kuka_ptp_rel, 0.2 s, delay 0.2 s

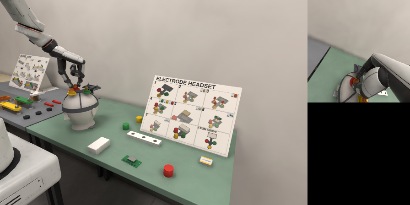R joints -41 12 117 -67 51 85, 548 270 978, 4 -1 -100, 94 -34 4, 4, tips 22 48 176, 23 84 178, 9 64 89, -15 61 80, -31 60 72. Torso joints 531. Base. Camera -18 -454 1210, 84 41 -36, 45 -89 4

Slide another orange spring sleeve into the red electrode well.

PTP_REL {A1 0.03, A2 0.02, A3 -0.15, A4 0.08, A5 0.08, A6 -0.20}
GRIP(5.8)
SET_thumb({thumb_x -1.3, thumb_y -11.6, thumb_z 3.0})
SET_index({index_x -1.4, index_y 10.9, index_z 3.1})
